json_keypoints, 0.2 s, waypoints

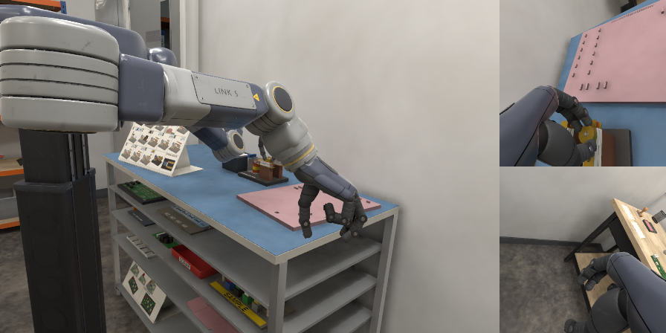R 493 -240 175, 1 0 -100, 100 0 1, 49, tips 15 14 125, 24 79 126, 6 78 125, -10 40 66, -21 40 60. L 414 586 113, 1 0 -100, -95 31 -1, 18, tips 16 -31 124, 24 -64 125, 6 -64 124, -10 -41 58, -21 -40 52. Base. Camera 366 -797 428, -2 97 -25, 100 3 4
{"right": {"points": [492.1, -239.4, 294.9, 458.1, -239.9, 174.7, 527.2, -239.9, 175.0], "thumb": [15.0, 14.4, 124.5], "index": [23.9, 78.7, 125.6], "middle": [5.9, 78.4, 125.4], "ring": [-10.2, 39.8, 66.5], "little": [-21.1, 39.6, 59.7]}, "left": {"points": [413.0, 586.1, 233.1, 396.5, 591.6, 112.9, 432.2, 579.9, 113.3], "thumb": [16.4, -31.1, 123.6], "index": [23.9, -63.6, 124.9], "middle": [5.7, -63.8, 124.2], "ring": [-9.5, -41.1, 57.5], "little": [-21.3, -40.4, 51.8]}, "base": [0.0, 0.0, 0.000]}

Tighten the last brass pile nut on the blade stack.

{"right": {"points": [491.9, -239.5, 294.9, 458.0, -239.9, 174.7, 527.2, -239.9, 175.2], "thumb": [15.1, 14.2, 124.5], "middle": [5.8, 77.5, 125.4], "ring": [-10.3, 39.9, 66.4], "little": [-21.7, 39.6, 59.1]}, "left": {"points": [413.4, 586.3, 233.9, 403.9, 589.3, 113.8, 425.3, 582.6, 114.0], "thumb": [15.9, -41.2, 120.5], "index": [22.9, -58.6, 123.4], "middle": [5.7, -59.3, 122.7], "ring": [-10.1, -41.5, 56.7], "little": [-21.0, -40.5, 51.6]}, "base": [0.0, 0.1, 0.000]}
